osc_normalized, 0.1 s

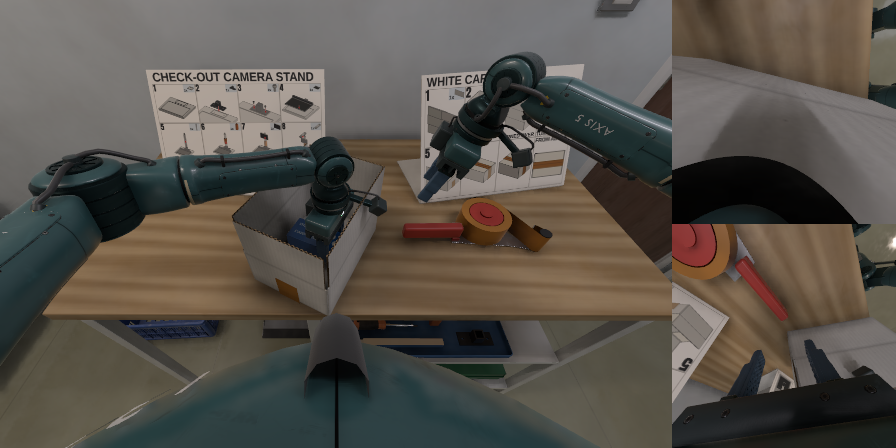R 522 -176 1014, 9 30 -95, -93 37 3, 56. L 468 11 896, 1 1 -100, -90 44 0, 55. Base. Head 0 48. Camera 108 0 1361, 67 0 -74, 0 -100 0

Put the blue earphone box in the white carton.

[0.000, 0.000, 0.000, 0.000, 0.000, 0.000, -0.02, -0.002, -0.001, -0.029, 0.000, 0.000, 0.000, 0.18, 0.000, 0.000, 0.000, 0.000, 0.000]
